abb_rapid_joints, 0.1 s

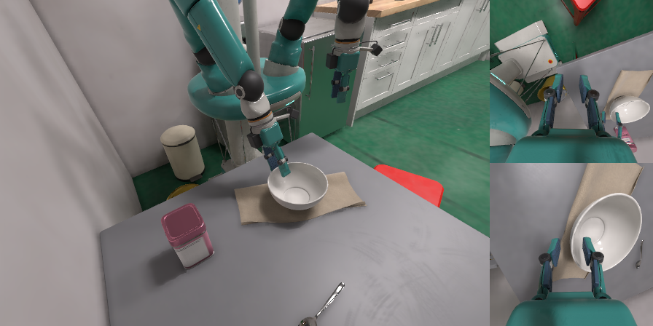R joints 9 37 110 -36 15 110, 545 -240 794, 32 12 -94, 95 0 32, 40. L joints -24 38 100 -23 52 107, 473 46 891, 0 0 -100, 92 -39 0, 29. Torso joints 492. Camera 935 -531 1229, -69 33 -64, 51 85 -10
T_ROB_R: MoveAbsJ [9.2,36.9,110.1,-36.0,14.9,110.0], vmax, fine, tool0;
T_ROB_R: g_MoveTo 40.0;
T_ROB_L: MoveAbsJ [-23.7,37.7,100.4,-23.2,52.5,106.6], vmax, fine, tool0;
T_ROB_L: g_MoveTo 29.0;
Set_torso [492.0];

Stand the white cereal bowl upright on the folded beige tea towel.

T_ROB_R: MoveAbsJ [9.0,36.0,110.6,-35.4,15.2,109.4], vmax, fine, tool0;
T_ROB_L: MoveAbsJ [-23.7,37.6,100.5,-23.2,52.5,106.6], vmax, fine, tool0;
